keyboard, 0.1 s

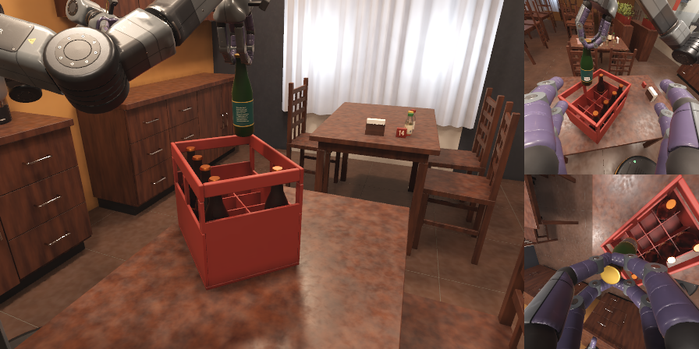R -57 75 992, 10 91 39, -24 41 -88, 0, tips 23 -6 175, 22 6 175, -22 7 175, -22 -6 174. L -352 56 1064, 76 37 -53, -54 -8 -84, 151, tips 22 88 176, 22 -88 176, -22 -88 176, -22 88 176. Camera 1388, 0 38 92, 100 0 0

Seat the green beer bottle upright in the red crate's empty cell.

R> a3 f1 w18 q1
